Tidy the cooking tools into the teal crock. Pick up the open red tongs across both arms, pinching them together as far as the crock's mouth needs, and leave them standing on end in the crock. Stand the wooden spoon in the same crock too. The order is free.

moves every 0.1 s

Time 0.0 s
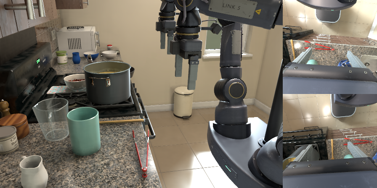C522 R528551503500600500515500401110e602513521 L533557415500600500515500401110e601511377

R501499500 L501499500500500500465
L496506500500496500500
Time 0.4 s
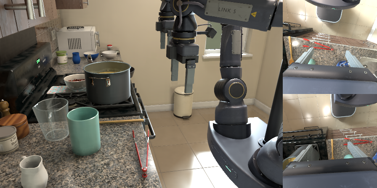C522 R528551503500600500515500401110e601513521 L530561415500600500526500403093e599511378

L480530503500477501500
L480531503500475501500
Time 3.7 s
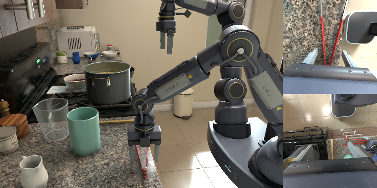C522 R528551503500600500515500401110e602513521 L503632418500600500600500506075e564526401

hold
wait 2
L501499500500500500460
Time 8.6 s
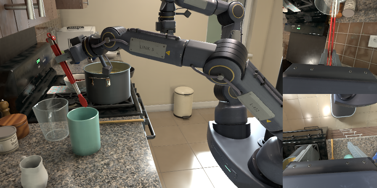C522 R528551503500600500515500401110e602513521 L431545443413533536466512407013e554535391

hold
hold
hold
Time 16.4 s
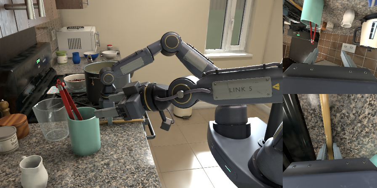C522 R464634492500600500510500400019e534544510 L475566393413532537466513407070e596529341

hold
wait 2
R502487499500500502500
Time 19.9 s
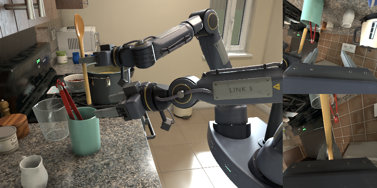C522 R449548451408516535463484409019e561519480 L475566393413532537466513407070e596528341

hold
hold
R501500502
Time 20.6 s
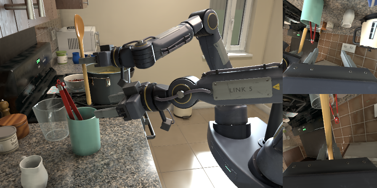C522 R449549451408516535463484409019e561519480 L475566393413532537466513407070e596529341

R501536501
R499551500
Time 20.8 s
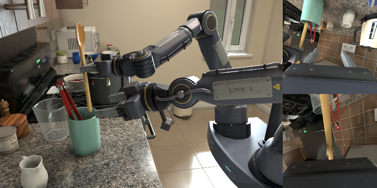C522 R449559451408516535463484409019e559520479 L475566393413532537466513407070e596529341

R498559499499500499500
R499559500
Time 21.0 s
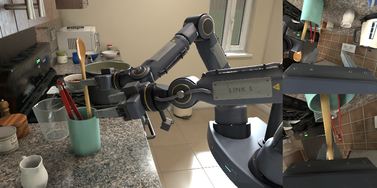C522 R448572451408517535463484409019e556523476 L475566393413532537466513407070e596529341

R500553500
R501539500
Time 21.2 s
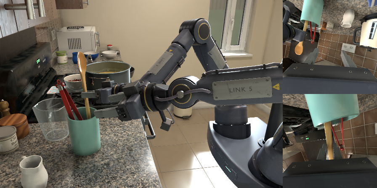C522 R448583451408517535463484409019e552527472 L475566393413532537466513407070e596528341

R502527501
R502519502
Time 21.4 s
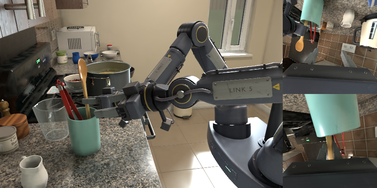C522 R448588451408517535463484409019e550529470 L475566393413532537466513407070e596528341

R501515502
R500509501
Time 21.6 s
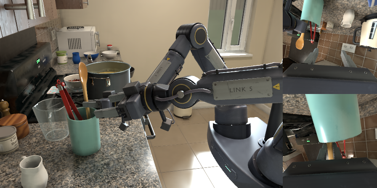C522 R448591451408517535463484409019e549530469 L475566393413532537466513407070e596528341

hold
hold
hold
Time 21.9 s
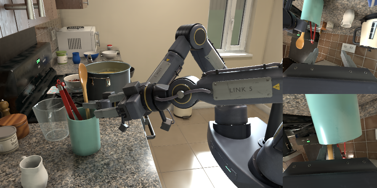C522 R448591451408517535463484409019e548531469 L475566393413532537466513407070e596528341

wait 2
R501498501
hold
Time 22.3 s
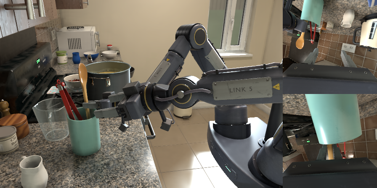C522 R448591451408517535463484409019e548531469 L475566393413532537466513407070e596528341

hold
hold
R501499501500500500531
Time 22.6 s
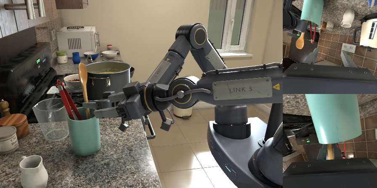C522 R448591451408517535463484409019e548531469 L475566393413532537466513407070e596528341

hold
hold
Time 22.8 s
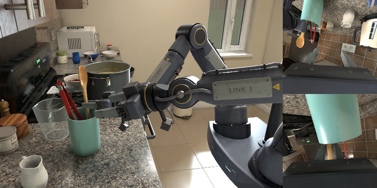C522 R448591451408517535463484409033e548530469 L475566393413532537466513407070e596528341

hold
hold
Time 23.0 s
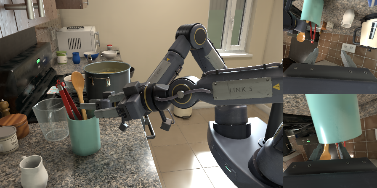C522 R448591451408517535463484409050e548530469 L475566393413532537466513407070e596528341

hold
hold
hold
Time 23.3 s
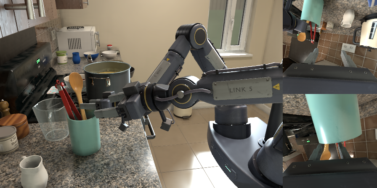C522 R448591451408517535463484409050e548530469 L475566393413532537466513407070e596528341

R519496494
R538493487
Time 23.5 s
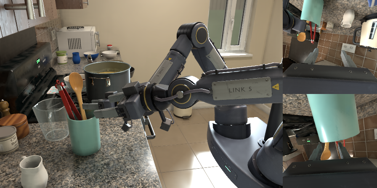C522 R453590449408517535463484409050e550529469 L475566393413532537466513407070e596528341

R553487483
R560484483
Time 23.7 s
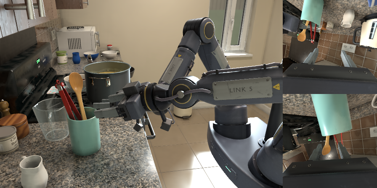C522 R464587445408517534463484408050e555526469 L475566393413532537466513407070e596528341

R560481486
R556479489
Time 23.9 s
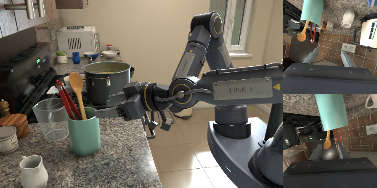C522 R477583442408517534463484408050e561521470 L475566393413532537466513407070e596529341

R543481495
R529486500
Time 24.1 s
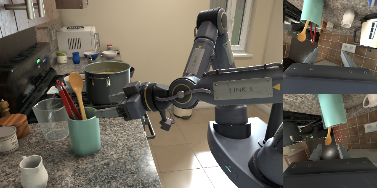C522 R485580441408517534463484408050e567518472 L475566393413532537466513407070e596529341

R515492502
R506497501
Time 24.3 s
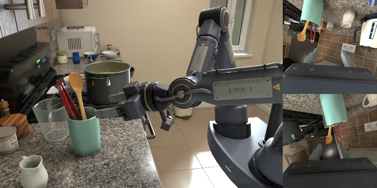C522 R487578442408517535463484409050e569517473 L475566393413532537466513407070e596529341

hold
hold
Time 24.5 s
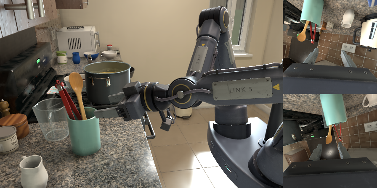C522 R487579441408517535463484409050e569517473 L475566393413532537466513407070e596529341

hold
hold
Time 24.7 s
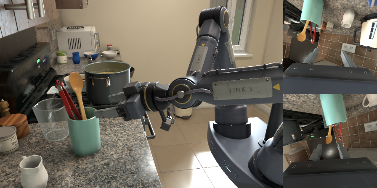C522 R487579441408517535463484409050e569517473 L475566393413532537466513407070e596529341

hold
hold
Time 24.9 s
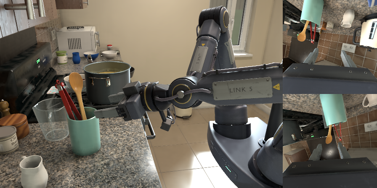C522 R487579441408517535463484409050e569517473 L475566393413532537466513407070e596529341

hold
hold
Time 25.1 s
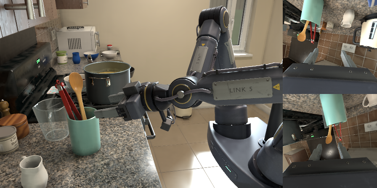C522 R487579441408517535463484409050e569517473 L475566393413532537466513407070e596529341

done
